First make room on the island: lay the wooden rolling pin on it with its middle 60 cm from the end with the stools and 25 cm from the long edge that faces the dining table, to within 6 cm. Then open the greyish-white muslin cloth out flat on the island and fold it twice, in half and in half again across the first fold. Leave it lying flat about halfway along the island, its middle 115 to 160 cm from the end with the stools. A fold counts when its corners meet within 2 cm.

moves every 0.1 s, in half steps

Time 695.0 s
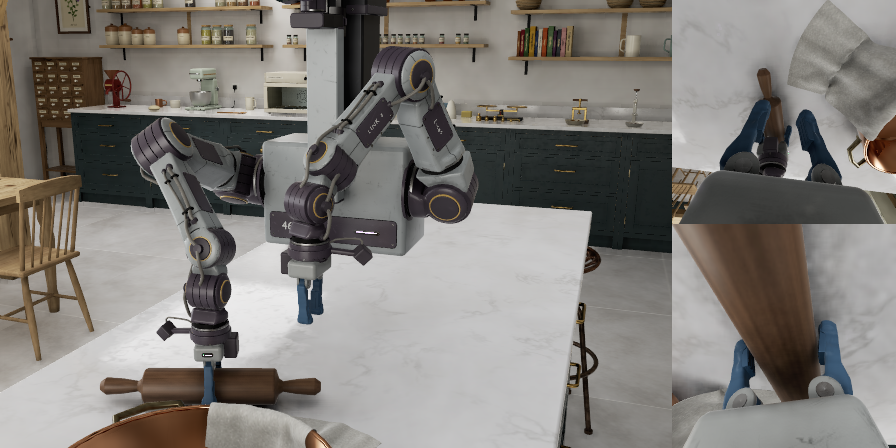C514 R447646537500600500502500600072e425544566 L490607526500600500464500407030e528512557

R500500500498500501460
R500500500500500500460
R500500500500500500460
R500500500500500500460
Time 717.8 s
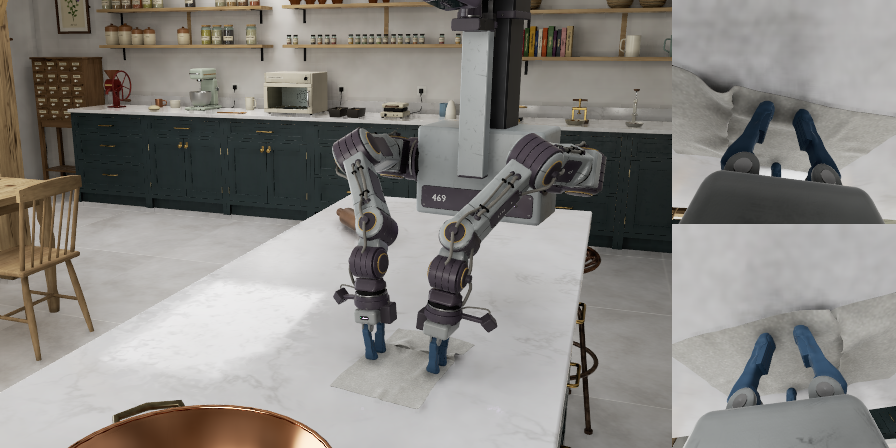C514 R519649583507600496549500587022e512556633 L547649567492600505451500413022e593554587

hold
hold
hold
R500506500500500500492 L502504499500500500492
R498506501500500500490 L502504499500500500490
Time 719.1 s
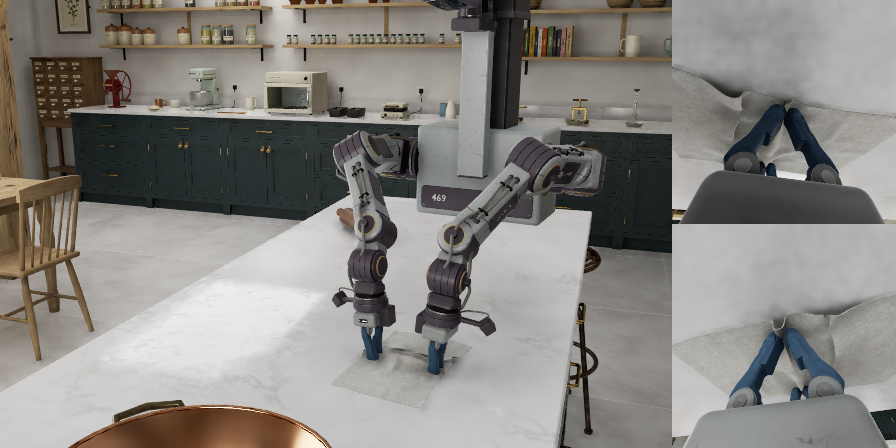C514 R519650582507600495548501588002e512557633 L547650566492600504451500413001e593555587

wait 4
R500488500502502499500e494500502 L500488500
R497468499 L501468497
R494442491 L496440491e512462502
R489420483 L491418482e510460503
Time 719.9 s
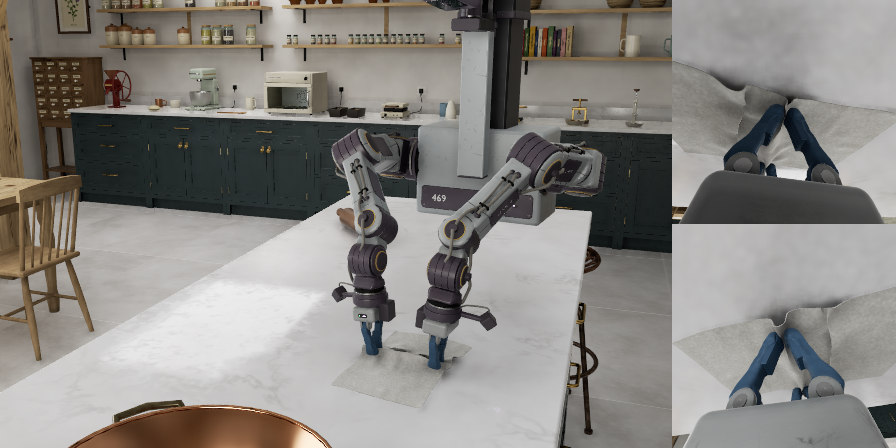C514 R519646581507600496549500587002e511555633 L547646566492600504451500413001e594552587

R485408472 L485406472
R479402463 L479400463501500497500
R474400456 L476398456
R473400453502500499500 L473398453
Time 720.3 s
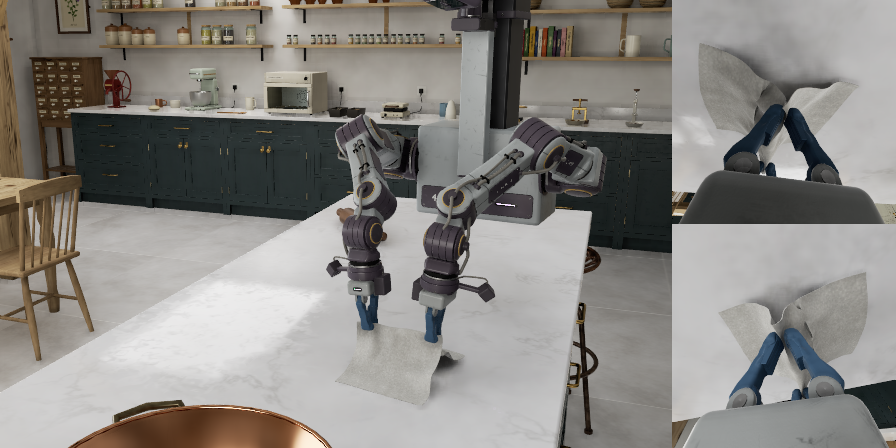C514 R516630576508600495549500587002e514548634 L544630560492600504451500413001e594546589

R473400453 L473400453
R475402452 L473404453
R477414458 L475414458
R482430466 L481430467
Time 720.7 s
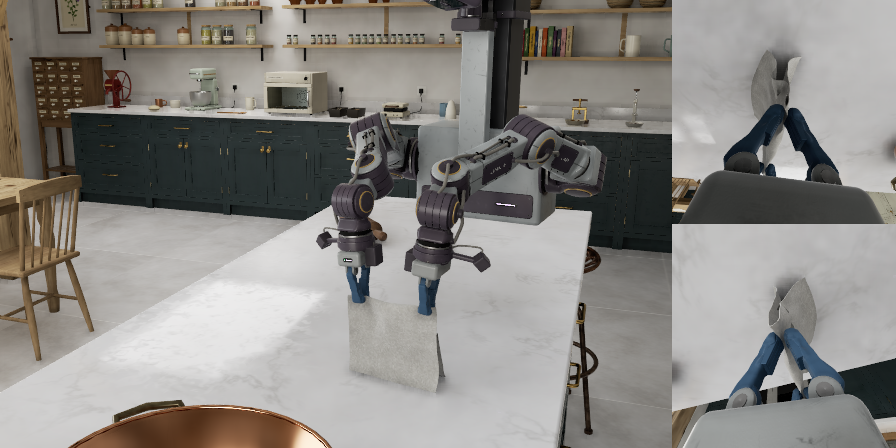C514 R511614568508600496549500587002e521548632 L540614552493600504451500413001e591545593

R489456478 L488454479
R494478490
hold
R500500500
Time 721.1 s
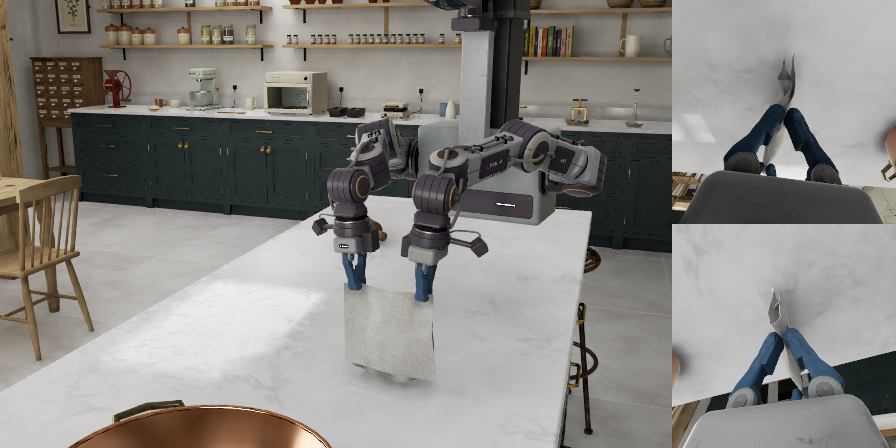C514 R510608566508600496549499587002e523550631 L538608550493600504451500413002e589547594

hold
hold
hold
hold
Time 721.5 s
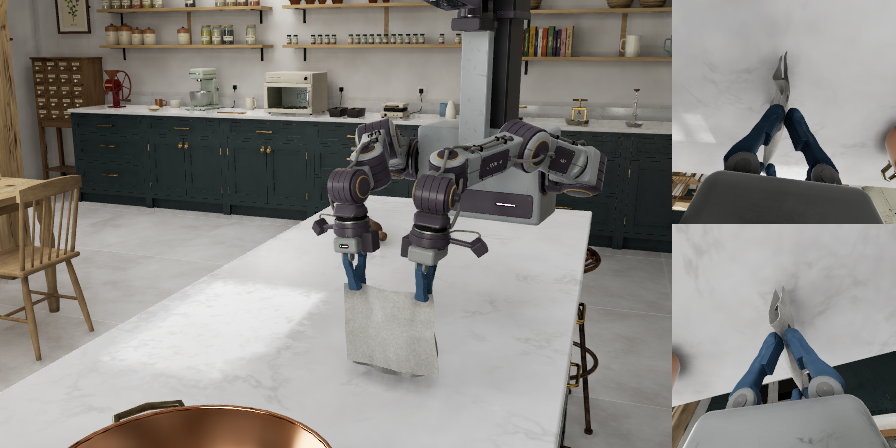C514 R510608566508600496549500587002e523550631 L538608550493600504451500413002e589547594

hold
hold
hold
hold
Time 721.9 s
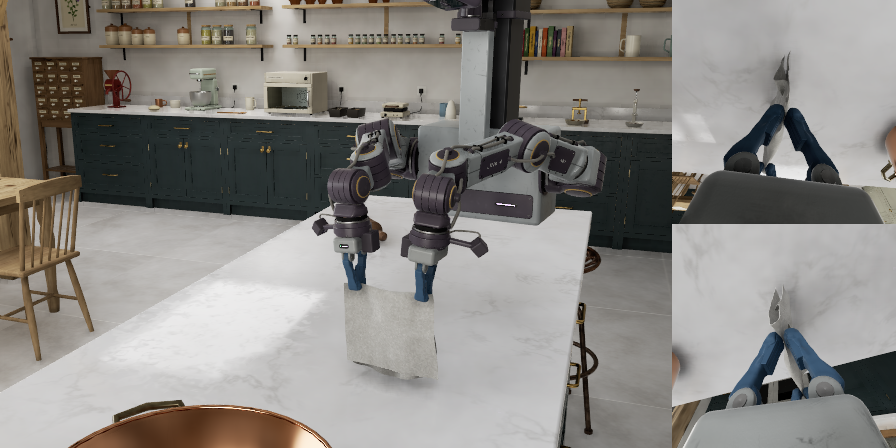C514 R510608566508600496549500587002e523550631 L538608550493600504451500413002e589547594

hold
hold
hold
hold
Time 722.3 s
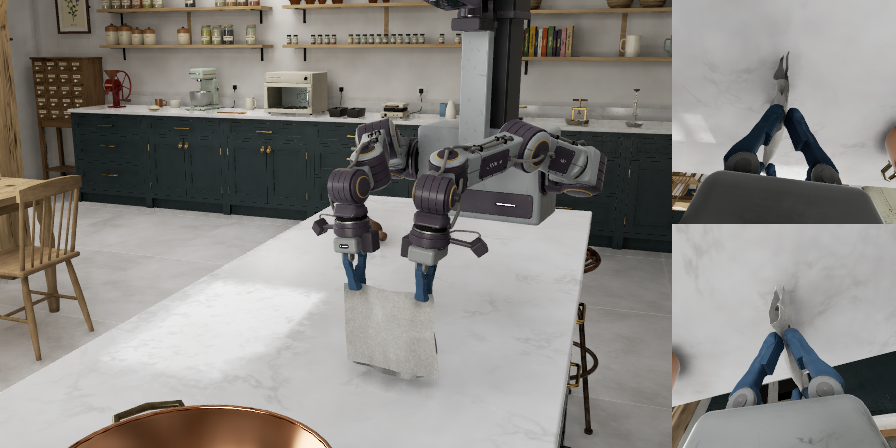C514 R510608566508600496549500587002e523550631 L538608550493600504451500413001e589547594

hold
hold
hold
hold
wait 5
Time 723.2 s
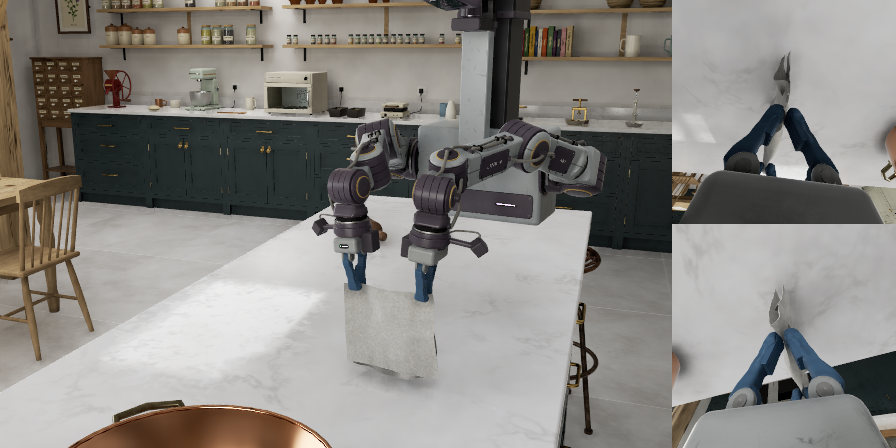C514 R510608566508600496549500587002e523550631 L538608550493600504451500413002e589547594

hold
hold
hold
hold
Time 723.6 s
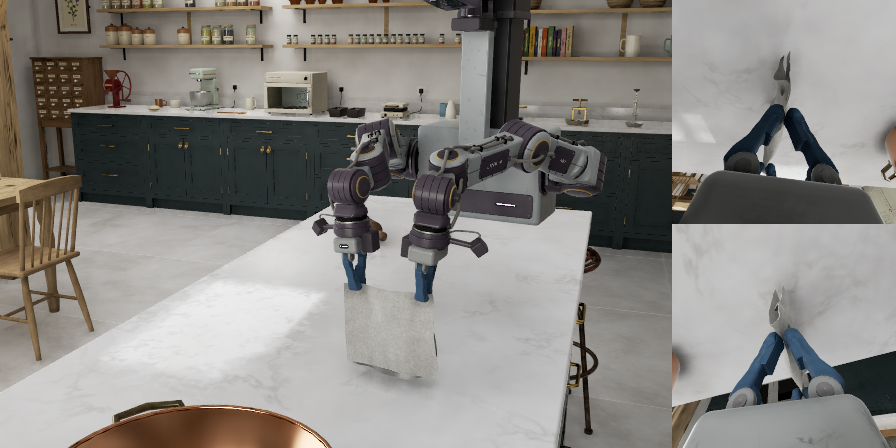C514 R510608566508600496549500587002e523550631 L538608550493600504451500413002e589547594

hold
hold
hold
hold
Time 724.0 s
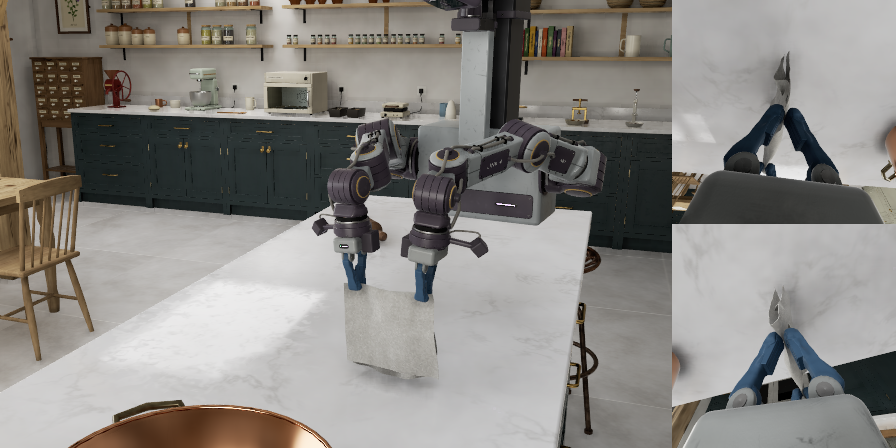C514 R510608566508600496549500587002e523550631 L538608550493600504451500413002e589547594

hold
hold
hold
hold
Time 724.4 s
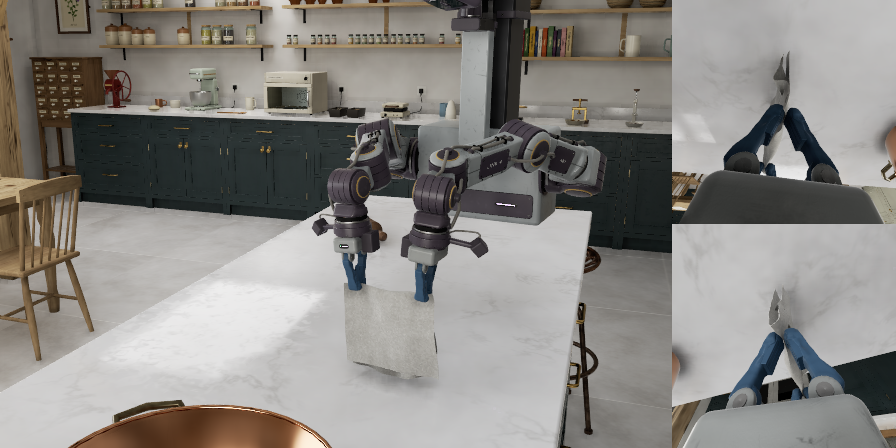C514 R510608566508600496549500587002e523550631 L538608550493600504451500413002e589547594

hold
hold
hold
hold
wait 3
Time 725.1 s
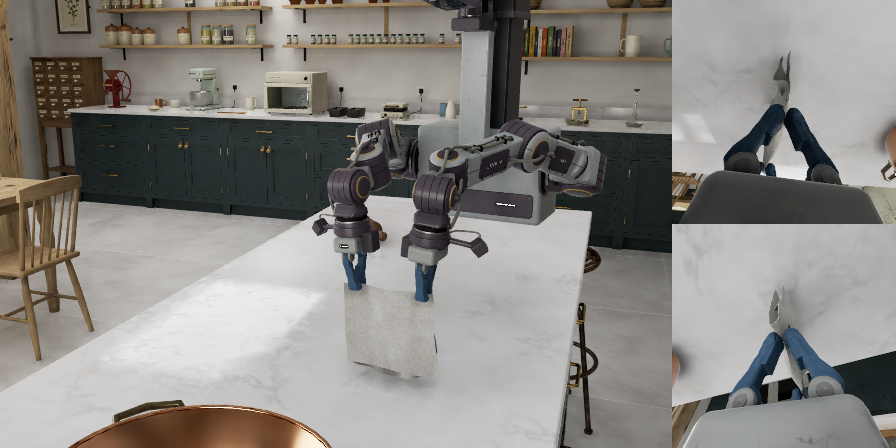C514 R510608566508600496549500587002e523550631 L538608550493600504451500413002e589547594

hold
hold
hold
hold
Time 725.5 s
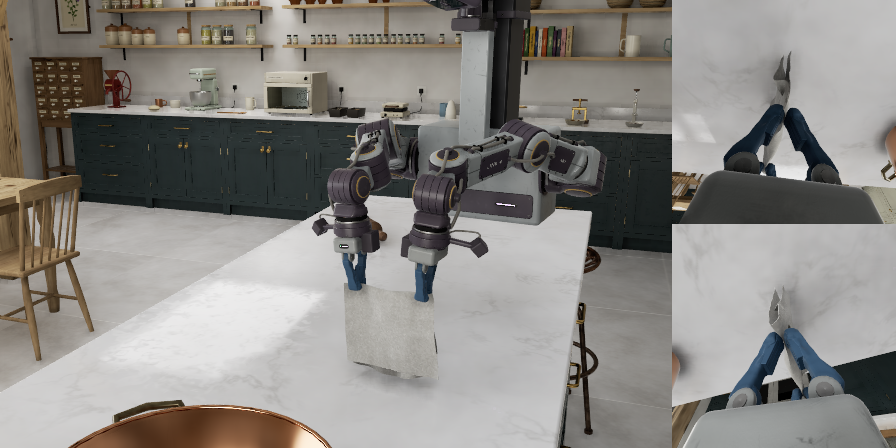C514 R510608566508600496549500587002e523550631 L538608550493600504451500413002e589547594

hold
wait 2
R507514517491500504500 L510512515491498506500
R518526536480500510500 L520524535481498512500
R532534554472498515500 L531536557472500515500
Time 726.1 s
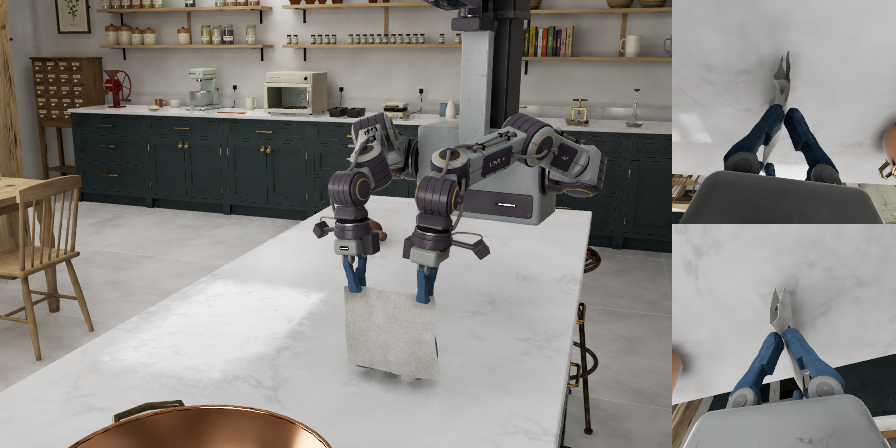C514 R510611567506599492550504587002e520545633 L539610551490600501452496412002e592542593

R540534564469498521500 L533538569468502517500
R543538565469498519500 L535542568468502517500
R541546566471498518500e445476545 L535548568471502518500
R538552565472498515500 L536552565472502517500
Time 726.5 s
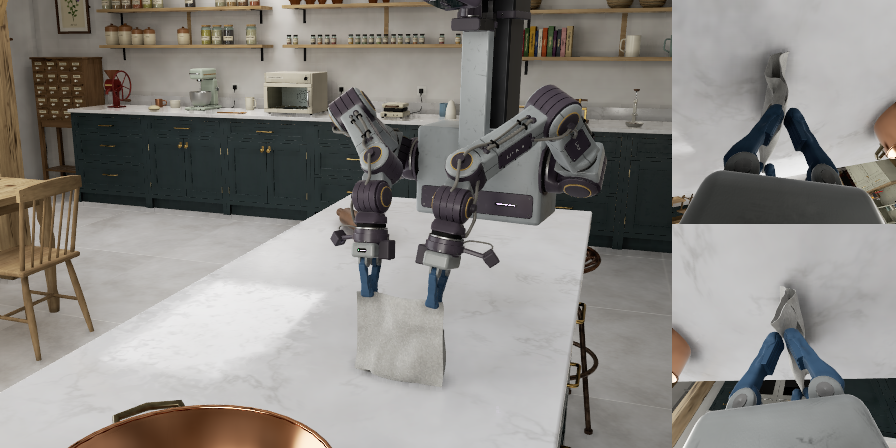C514 R517617578495597475548524584002e508535643 L545617562480596482453475415002e603531592

R536554563474498515500 L536554565474500517500
R535556562473500513500 L535556562475500514500e501502497
R535558562475500512500 L535558562475500514500
R534560560475500514500 L534560560475500514500
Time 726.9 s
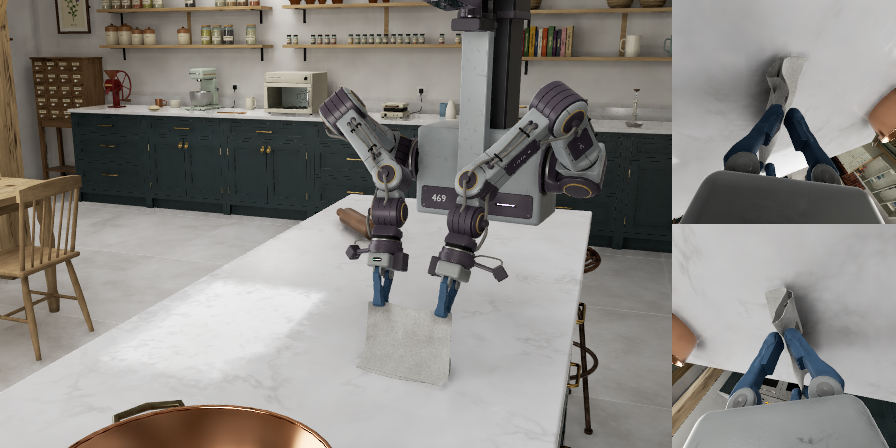C514 R522626588488591460545541579002e505536645 L550626572472591468456459420002e604530592

R533560558475500514500 L532560559475500514500
R532562559475500514500 L531562557475500514500
R531562557475500514500 L533564556474500515500
R529562557475500514500 L533562556475500514500e427576516
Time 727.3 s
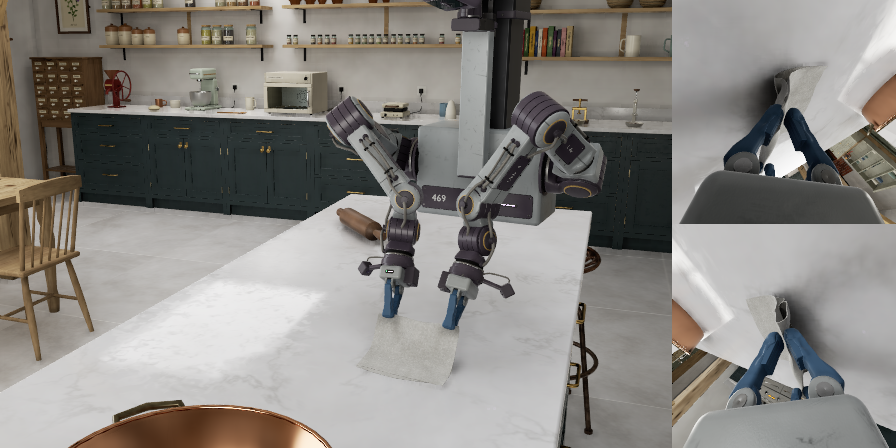C514 R528637598481583448541555573002e509541639 L556636582465583456460444427002e595536594

R530560555479500512500 L530560555478502511500e435594508
R527552547483500511500e567574452 L525552548484502508500e442592512
R523540536486500508513e551574465 L517542538488502507513e449576522
R515522522 L511522523491500506500
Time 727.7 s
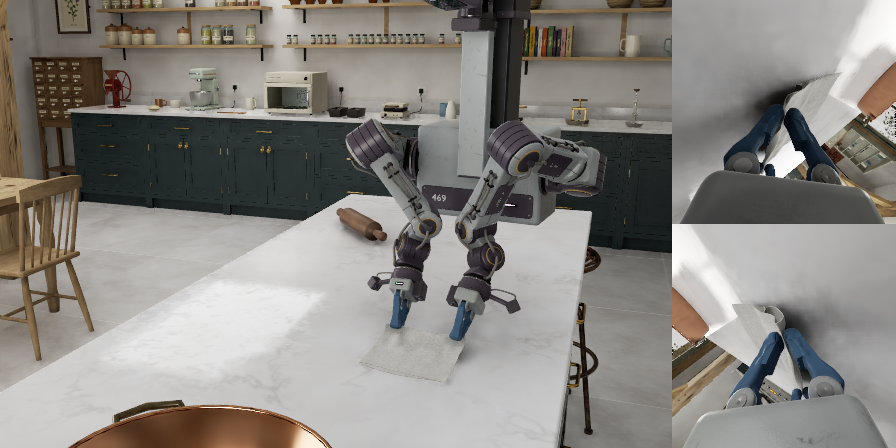C514 R532646606476575439537565566002e520552631 L561646590460576448463435434002e585550596

R508506510 L505506513
R503496503 L502496506
R501494502 L501494504e492488514
hold
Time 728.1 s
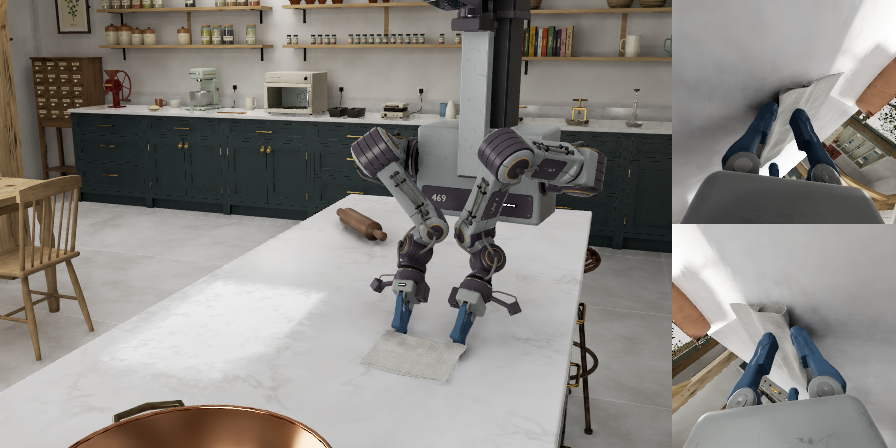C514 R533646607475574438536567565015e522555630 L561646592459574446464433435015e582552599

R501498502
hold
hold
hold
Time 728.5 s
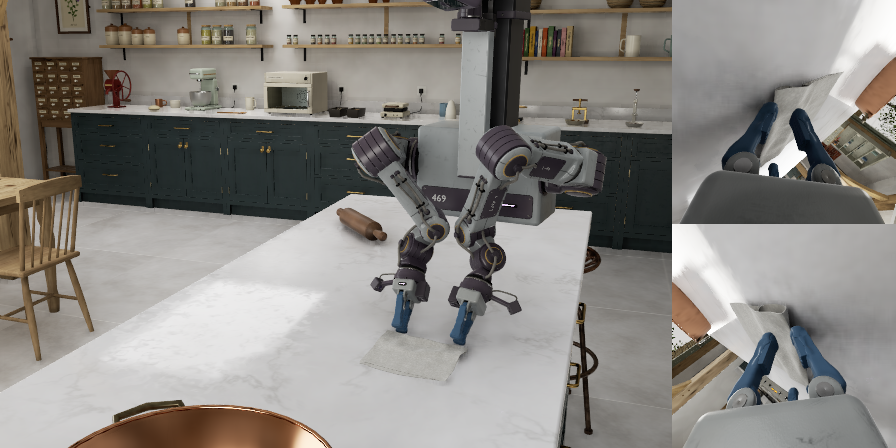C514 R533646608475574438536567565015e522555630 L561646592460574446464433435015e582551600

R500490504506500498500 L503490503505500496500
R500480506512500493511 L506480504512500491511e535468469
R496464501520500490500 L503464497519500488500
R490456491525498486500 L497456486526500483500
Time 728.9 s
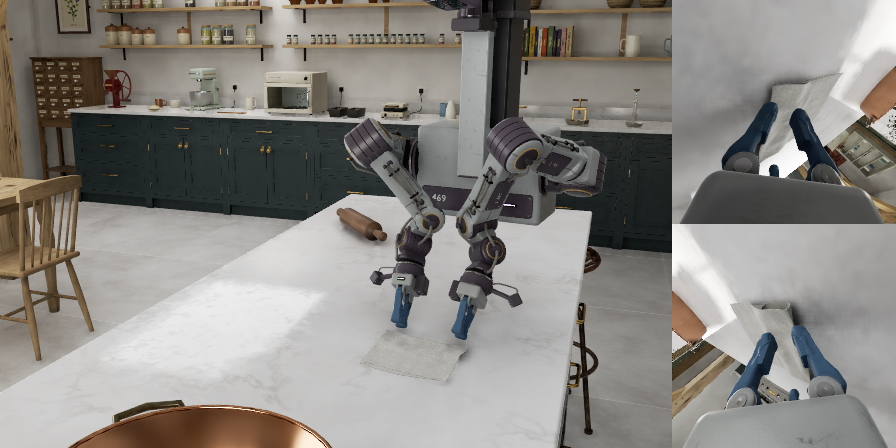C514 R533642608477579443539561569021e518551632 L562642592463579451462439431016e586547597

R485460478532498483500 L490460474531500481500
R479470468536498477500 L481468467537500479500
R473476453538498476500 L473476453539502480500
R464476441538498476500 L466476440541502479500
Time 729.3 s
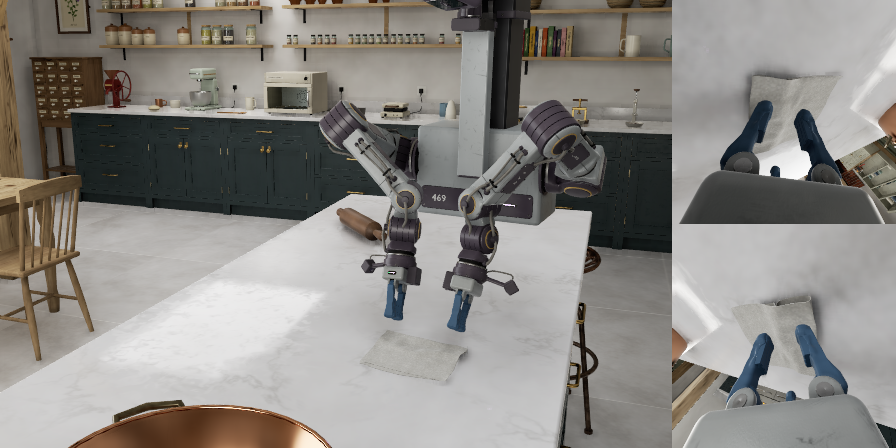C514 R529637603487591460544541580026e505542641 L559637586474591468456459420026e600538588

R458472433538498476500 L461474429541502479500
R455472430538500476500 L460472425541500479500
R456472431538500476500 L461472427539500480500
R457474435536500477500 L465474432536500482500
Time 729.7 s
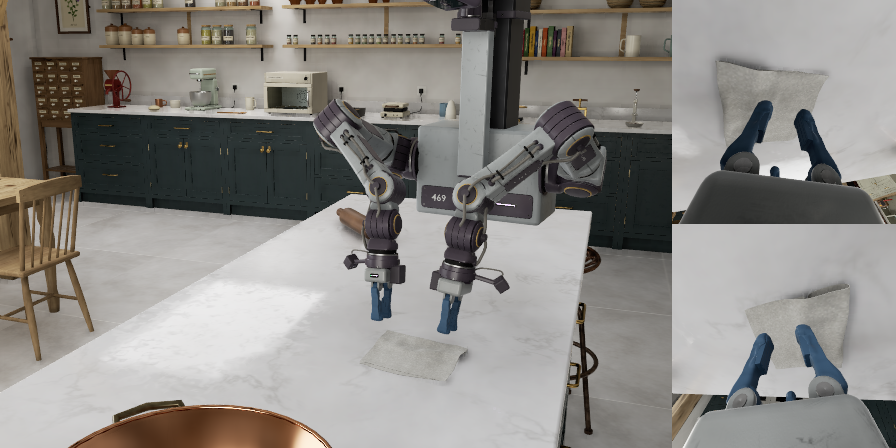C514 R522633591499598481548517586026e502542643 L553633574485598490452484414026e606539585

R463478444531500481500 L470478441532500483500
R471480453526500483500 L475482452526500485500
R482488471 L484488470518500491500
hold
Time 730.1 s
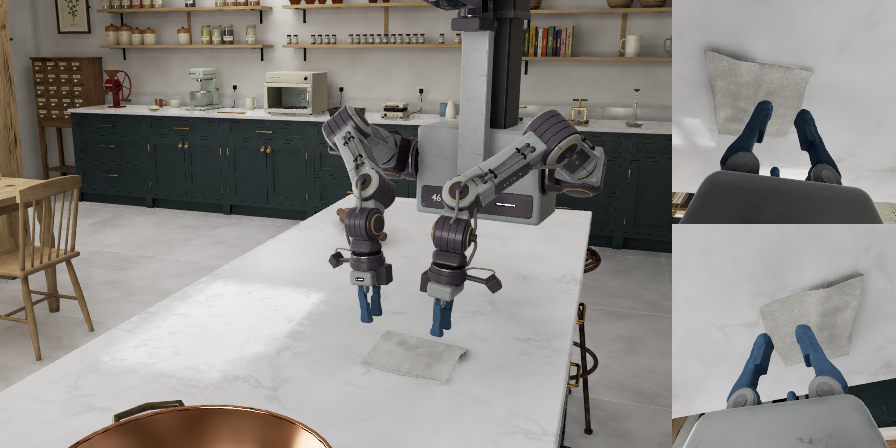C514 R517630584508600495549501587026e507545639 L549630566493600504451500413026e600543586

R497498497502500499500
R500500500 L500500500
hold
hold
B500501498
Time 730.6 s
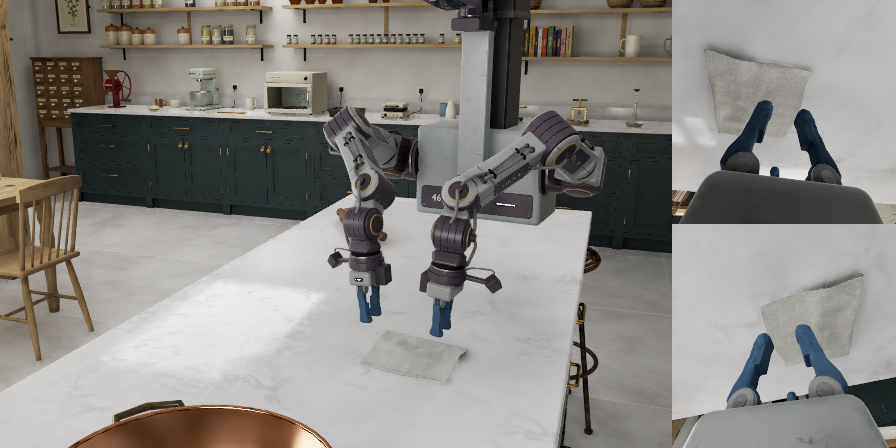C514 R517630584508600495548500588026e507545639 L549630566493600504451500413026e600543586

B500505494
B500510487
B500516479
B499522471
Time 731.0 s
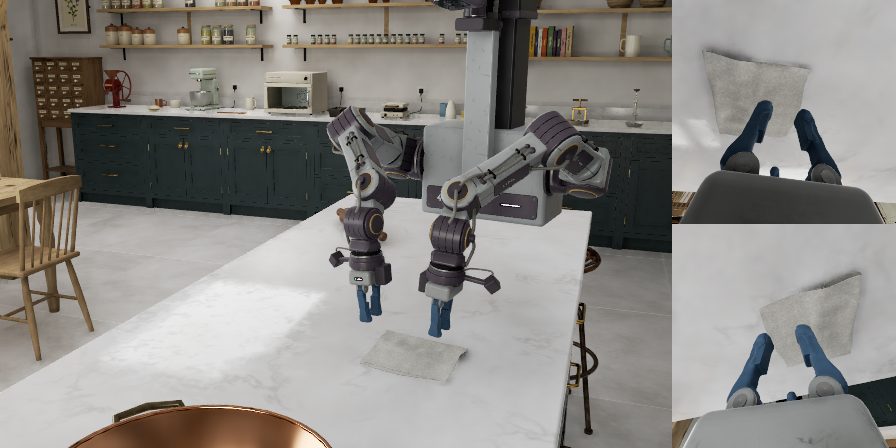C514 R517630585507600495552500585026e509545640 L548630566493600505447500415026e600543584

B499528465
B499533458
B500538451
B500542445
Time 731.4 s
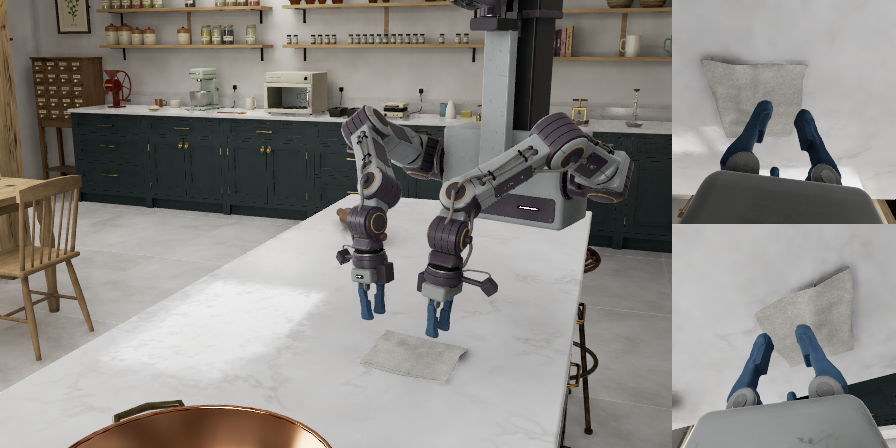C514 R519630588507600494563500578026e517545643 L547630565494600506437500422026e601543577

B500547440
B500551434
B500554429
B501557425
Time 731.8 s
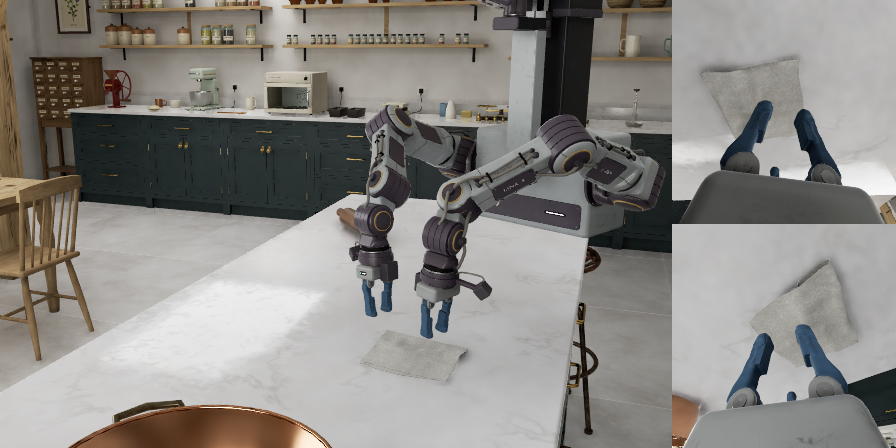C514 R522630592506600493576500565026e530545646 L545630564495600507423500436026e600543566

B501561422
B501564418
B501566415
B502567413
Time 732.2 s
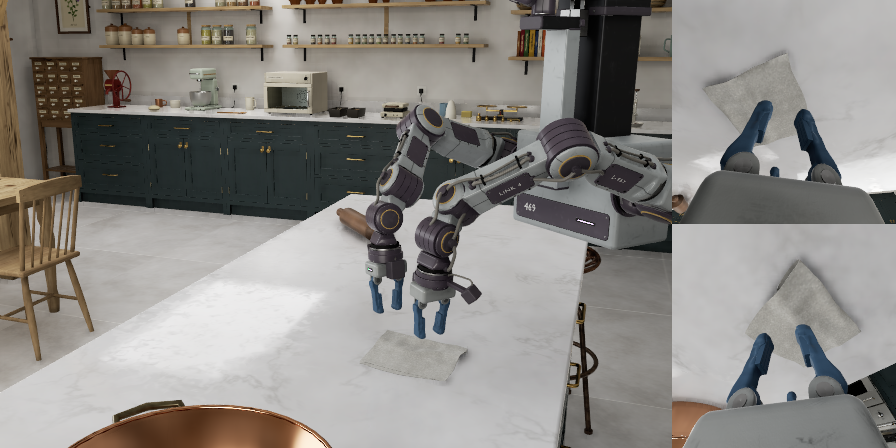C514 R527630596504600492589500545026e547545647 L543630563497600508410500455026e597543553

B502568412
B502568411
B502568410
B502568411
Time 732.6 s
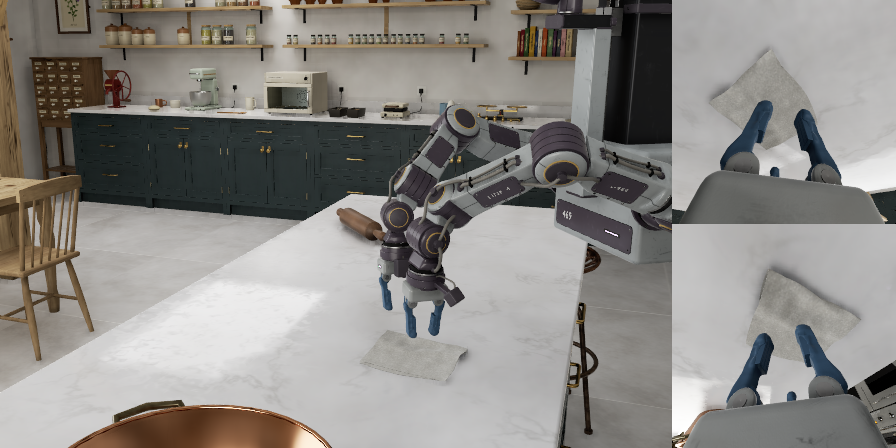C514 R532630599501600491598500521026e565545643 L539630563499600508402500480026e589543539

B501568412
B501567414
B501565416
B501562419
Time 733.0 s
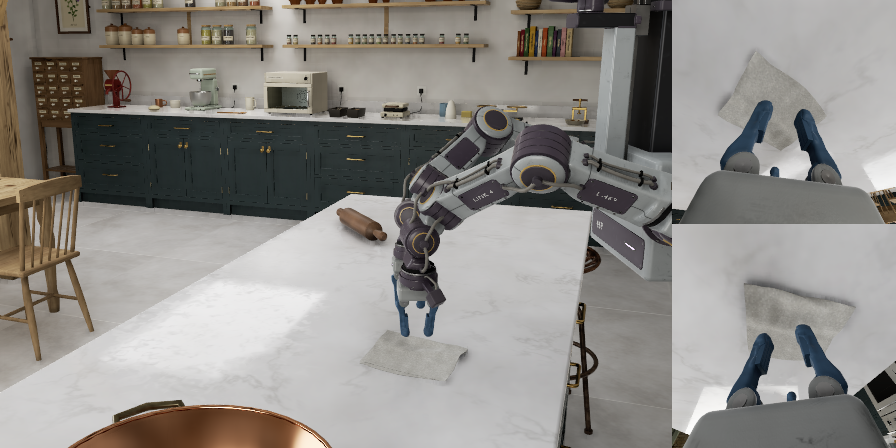C514 R538630600499600491600500496026e581545635 L537630564501600508400500504026e579543528

B501559423
B501557427
B501553431
B500549436
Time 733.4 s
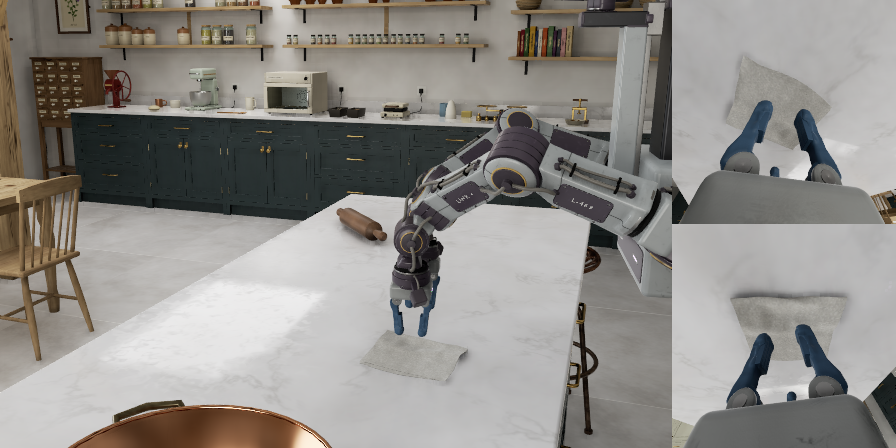C514 R543630600497600491597500476026e593545625 L534630564502600508403500525026e568543521

B500545441
B499541447
B499536454
B499530461
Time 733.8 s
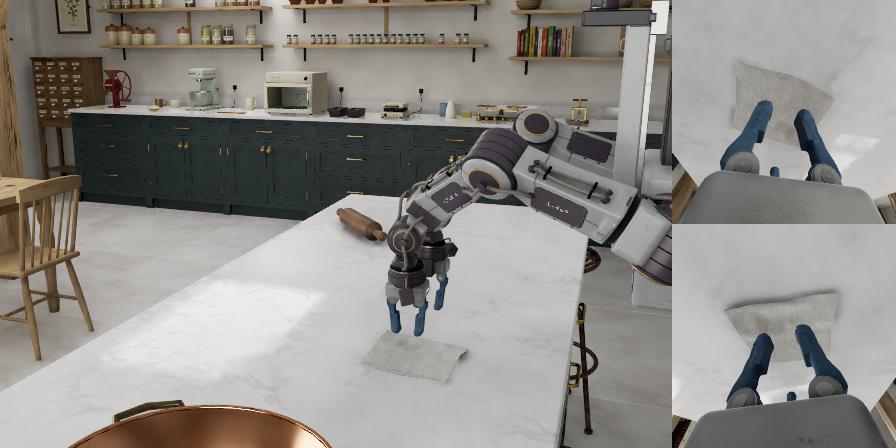C514 R547630599496600492592500462026e600545616 L533630565504600508408500538026e560543517

B500525467
B500520474
B500514481
R500500500 B499508489
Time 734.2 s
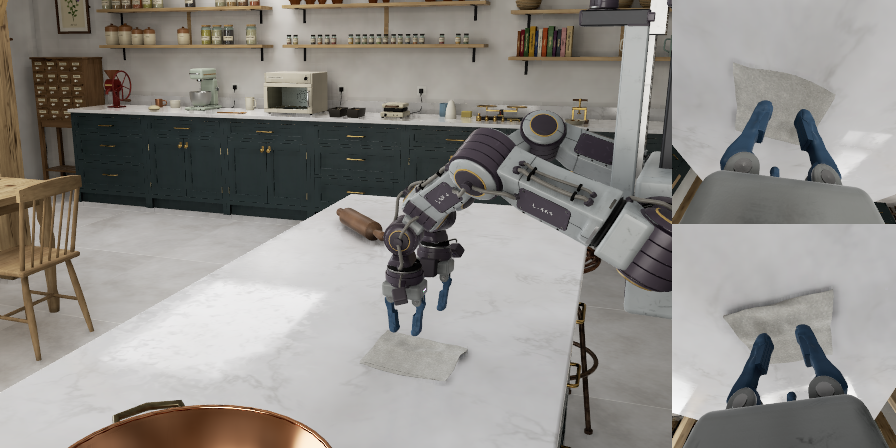C514 R549630599496600492590500455026e603545611 L532630566504600507411500545026e555543516

hold
hold
hold
hold
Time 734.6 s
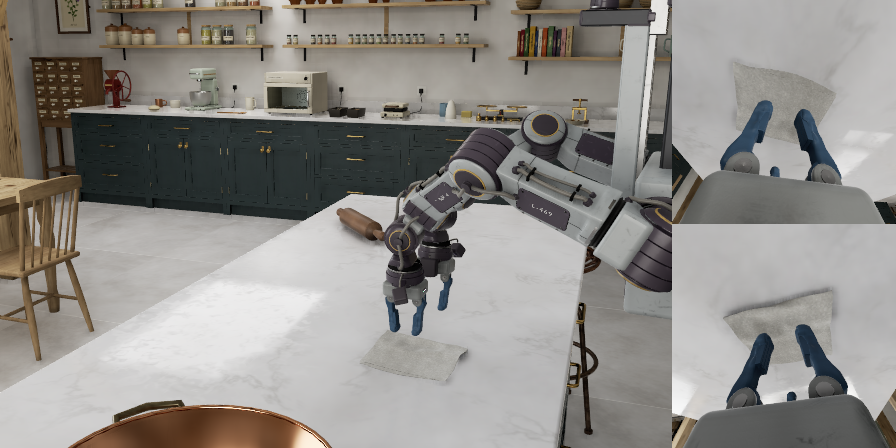C514 R549630599496600492589500455026e603545611 L533630566504600508411500545026e555543516

hold
R491520495 L498520512
R482542492500502500500 L495542521500502500500
R474566489 L495566530
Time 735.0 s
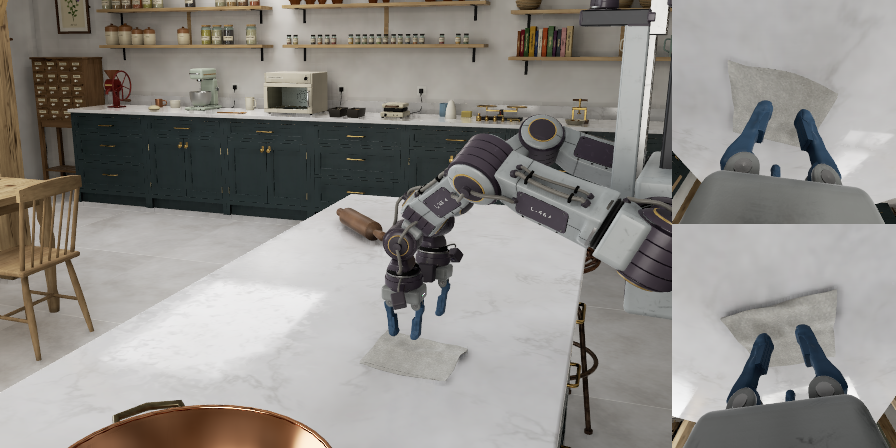C514 R547634598496600492589500455026e602547610 L532634568504600507411500545026e555545518

R474576489500504500500 L493576531
R479576491 L495576526501502502500
R487570494 L498570516
R495556498 L498556507
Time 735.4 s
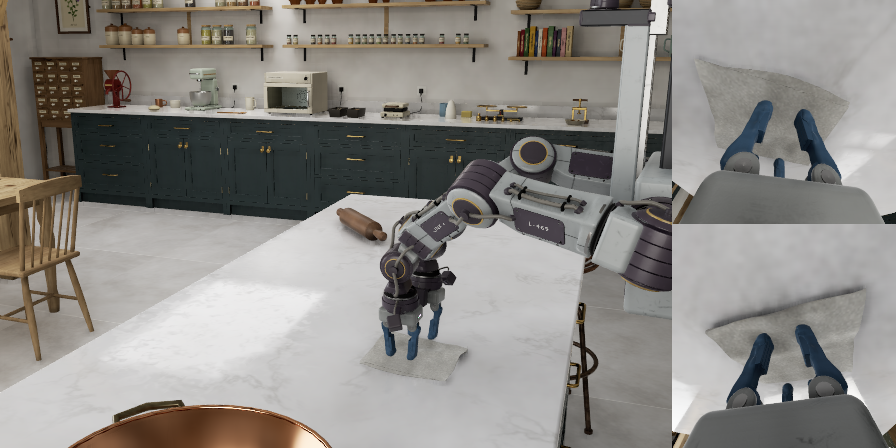C514 R544646596496600492589499454026e597557605 L531646572504600507411500546026e556556524

R499542498 L499542503
R500524500 L500526500
R500512500
hold
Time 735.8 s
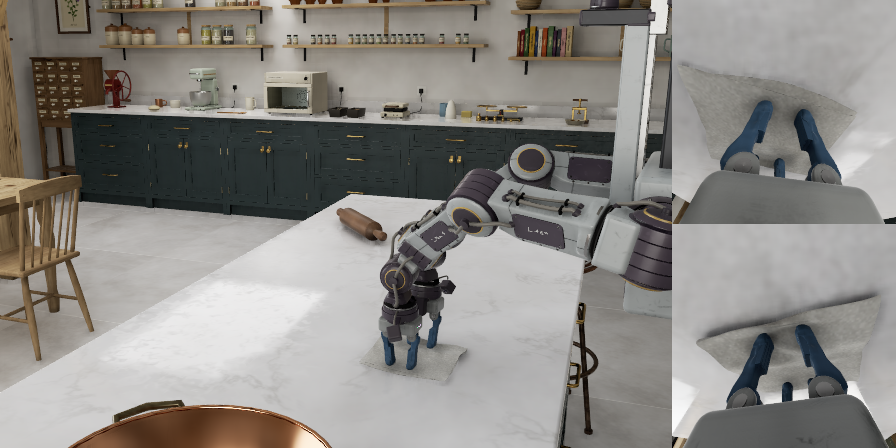C514 R544649596496600492589500454026e597561605 L531650572504600507411500546026e556560525

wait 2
R502506499500500500494 L502504499500500500494
R500506500 L500504500
R500506500500500500490 L498506501500500500490
R500506500499500498490 L498506501499500498490
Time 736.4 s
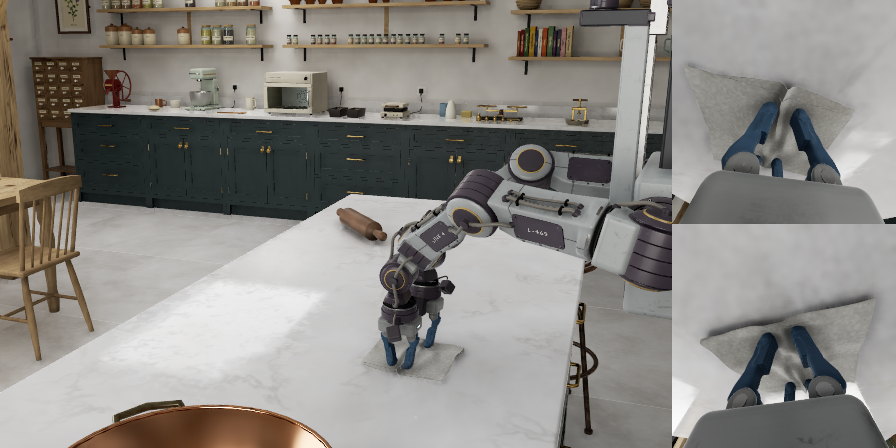C514 R543650597496600492589500454014e597561604 L531650573504600507411500546014e556560525

R500504500499500498492 L498504501499500498492
R500504500 L500506500
R498504501500500500495 L500504500502500499495
R498506501 L500506500
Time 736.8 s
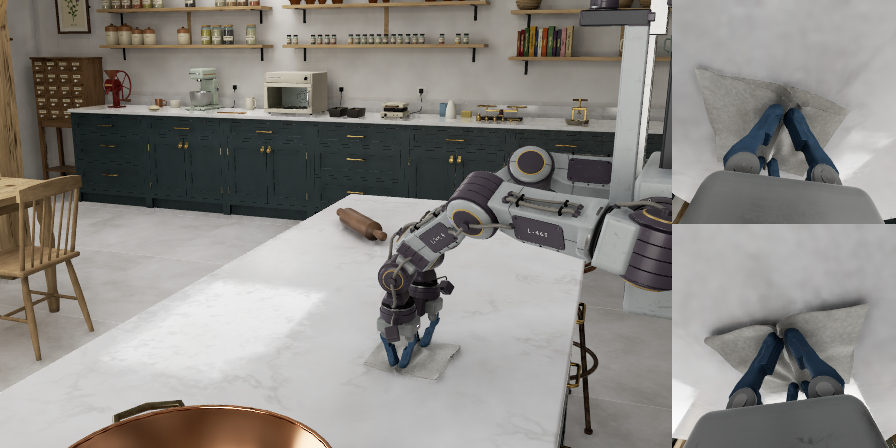C514 R543650597496600492589500453002e596562604 L530650573504600508411500546002e556561525

L500506500
L500506500
L500506500
hold
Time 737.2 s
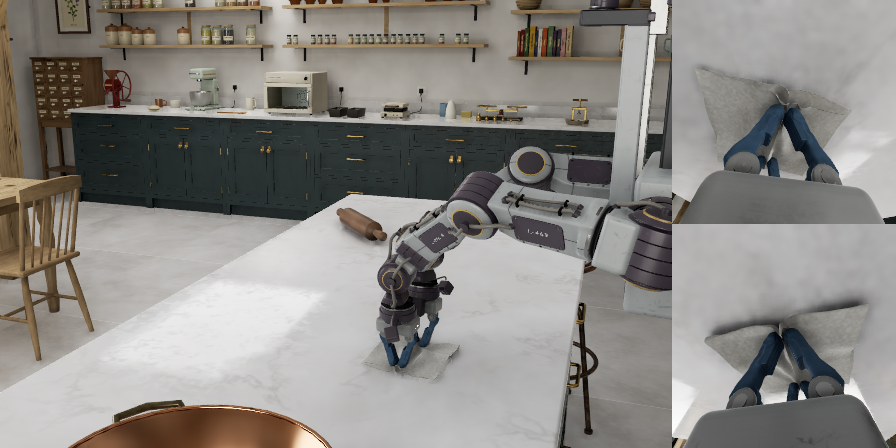C514 R543650597496600492589500453002e596562604 L530650573504600508411500546001e556561525

hold
R500488500 L502490499498500501500
R499470503 L500472500
R493444505 L494446502
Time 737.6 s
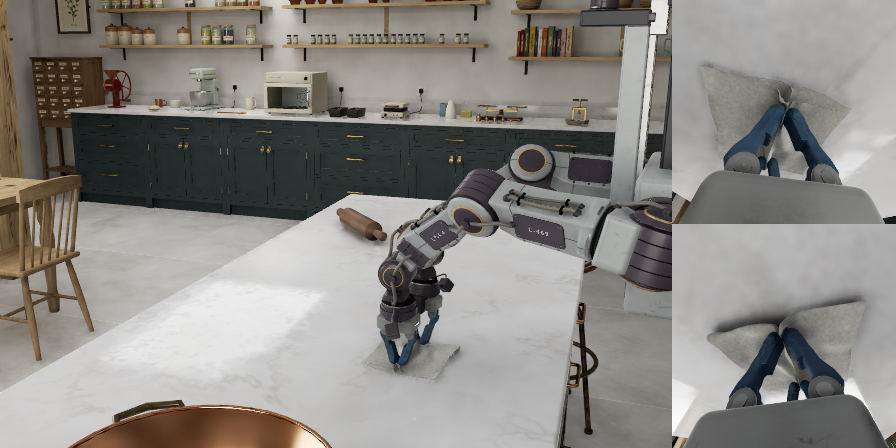C514 R543647597496600492589500454002e596561604 L530648573504600507411500546001e556560525

R488424509 L488424507
R481412512 L480410510
R477408513 L477408511
R475414514 L477416511
